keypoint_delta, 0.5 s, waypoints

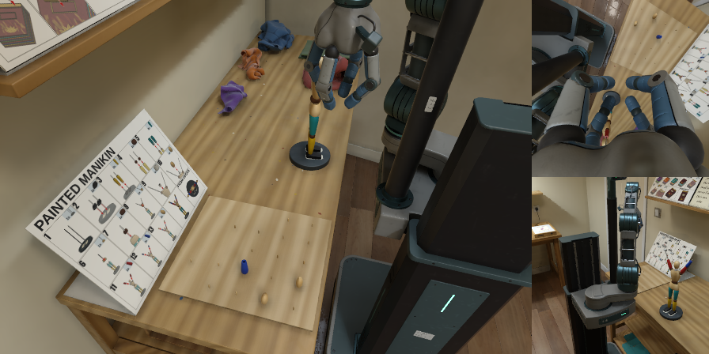R 131 322 567, 0 100 0, -81 0 59, 32, tips 0 -26 157, 26 0 157, 0 26 157, -25 0 157. Base. Camera 758, 0 68 73, 100 0 0

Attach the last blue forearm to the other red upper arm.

R500500500504500497496500502i501500500m500500500r500500500 B357500502
